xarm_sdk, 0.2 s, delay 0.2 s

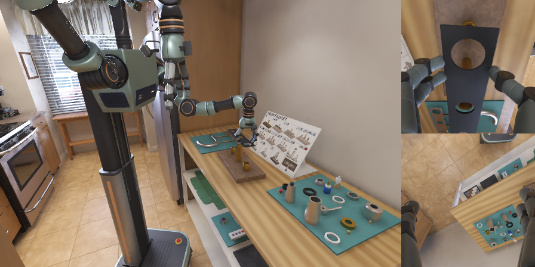R 380 -367 1403, 0 0 -100, 0 100 0, 126, tips 0 -75 146, 12 74 147, -12 74 147. L 595 126 1060, -4 10 -99, -93 -38 0, 54, tips 0 35 145, 12 -36 146, -12 -37 146. Base. Camera 524 -860 1498, -16 92 -37, 99 16 -5
right.set_servo_cartesian([379.6, -367.0, 1402.7, 179.9, -0.1, -180.0])
right.set_gripper_position(850)
right.move_thumb(0.0, -74.9, 145.6)
right.move_index(11.5, 73.6, 146.7)
right.move_middle(-11.5, 73.6, 146.7)
left.set_servo_cartesian([595.4, 126.3, 1059.9, 179.7, 6.1, -67.8])
left.set_gripper_position(364)
left.move_thumb(0.0, 34.7, 145.2)
left.move_index(11.5, -36.3, 146.3)
left.move_middle(-11.5, -36.5, 146.4)
base.move(0.0, 0.0, 0.0)

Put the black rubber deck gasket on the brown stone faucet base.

right.set_servo_cartesian([379.4, -367.1, 1402.8, 180.0, -0.1, -180.0])
left.set_servo_cartesian([595.5, 125.6, 1053.1, 179.7, 6.1, -67.8])
left.set_gripper_position(265)
left.move_thumb(0.0, 12.9, 139.4)
left.move_index(11.5, -16.8, 142.5)
left.move_middle(-11.5, -18.1, 142.5)
base.move(0.0, -0.1, 0.0)
